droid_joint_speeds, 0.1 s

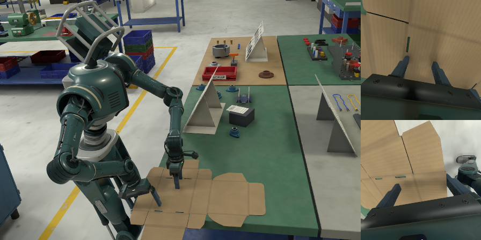R joints 53 73 -107 131 -159 56 -8, 291 -279 9, 33 1 -94, -94 -4 -33, 110. L joints 67 -7 -102 68 -109 74 -97, 393 -110 15, 0 0 -100, 4 -100 0, 59. Torso joints 458. Base. Camera 748 -1329 986, -23 86 -46, 97 21 -8

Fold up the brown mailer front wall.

[0.13, 0.01, 0.04, 0.03, 0.36, 0.07, -0.20, 0.00, 0.00, 0.00, 0.00, 0.01, 0.00, 0.00, 0.00, 0.46, 0.000, 0.000, 0.000, 0.00]
